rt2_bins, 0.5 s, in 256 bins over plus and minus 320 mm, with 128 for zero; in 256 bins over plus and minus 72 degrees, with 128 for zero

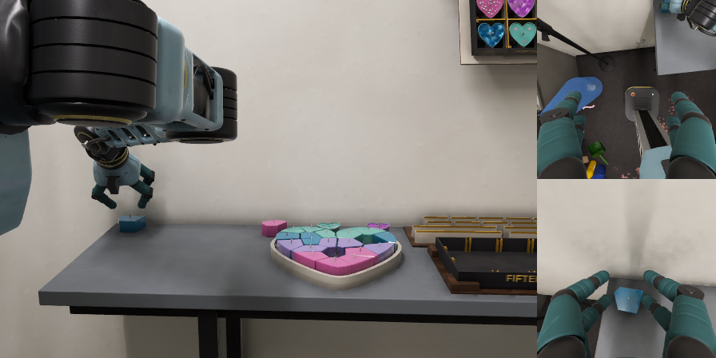R 682 30 920, 69 15 -71, 21 -98 0, 43, tips 19 -30 131, 19 30 131, -19 29 131, -19 -29 131. L 323 202 1214, 20 0 -98, 0 -100 0, 112, tips 19 66 131, 19 -66 131, -19 -66 131, -19 66 131. Base. Camera -357 -456 1197, 96 18 -22, 19 -98 -1

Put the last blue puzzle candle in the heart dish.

0 128 127 127 128 128 128 144 128 126 128 128 130 128 128 130 128 128 126 128 128 128 128 128 128 128 0 128 128 128 128 128 128 128 128 128 128 128 128 128 128 128
